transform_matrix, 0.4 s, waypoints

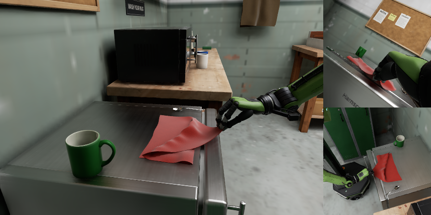R 314 -365 37, 64 21 -74, 72 18 68, 0, tips 15 42 126, 21 53 126, 4 55 127, -13 47 121. Camera 389 282 354, 18 -91 -37, -98 -19 -2
matrix: -0.271 0.716 0.644 0.314 0.962 0.179 0.206 -0.365 0.032 0.675 -0.737 0.037; gripper: 0.000; thumb: 0.015 0.042 0.126; index: 0.021 0.053 0.126; middle: 0.004 0.055 0.127; ring: -0.013 0.047 0.121

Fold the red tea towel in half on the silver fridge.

matrix: -0.242 0.841 0.484 0.319 0.968 0.172 0.185 -0.367 0.073 0.514 -0.855 0.048; thumb: 0.016 0.058 0.121; index: 0.020 0.042 0.122; middle: 0.004 0.048 0.124; ring: -0.013 0.048 0.121
